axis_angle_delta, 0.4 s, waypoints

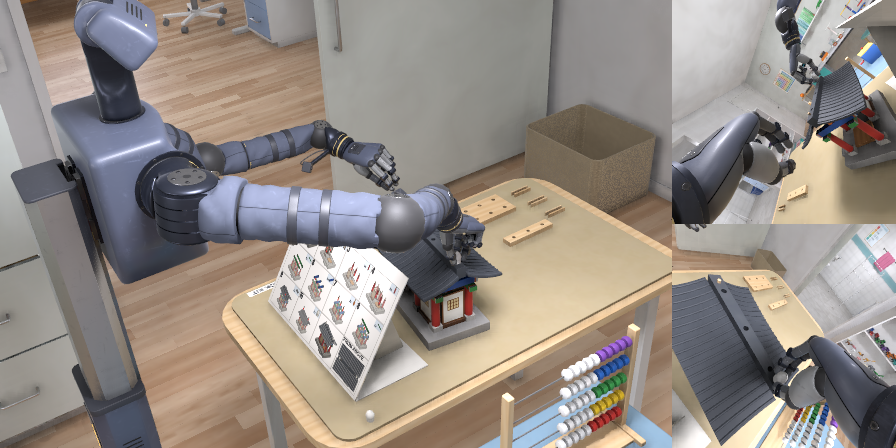R 633 -160 238, -2 -2 -100, 93 36 -2, 10, tips 15 33 123, 24 59 126, 7 58 125, -10 42 57, -22 42 52. L 675 174 248, 45 -45 -77, -10 83 -55, 16, tips 15 -31 125, 24 -62 125, 6 -62 125, -10 -41 66, -22 -39 60. Base. Camera -219 -1291 1263, 38 75 -55, 86 -50 -9

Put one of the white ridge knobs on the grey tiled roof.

right position: 0.0 0.0 -0.2; gripper: 0.0; thumb: 0.0 0.6 -0.2; index: -0.1 -0.4 -0.1; middle: 0.0 -0.3 -0.1; ring: 0.0 0.0 0.0; little: 0.0 0.0 0.0
left rotation: -0.75 0.64 -0.15 0.1; gripper: 1.6; thumb: 0.0 0.0 0.0; index: 0.0 0.0 0.0; middle: 0.0 0.0 0.0; ring: 0.0 0.0 0.0; little: 0.0 0.0 0.0
base: 0.0 0.0 0.0
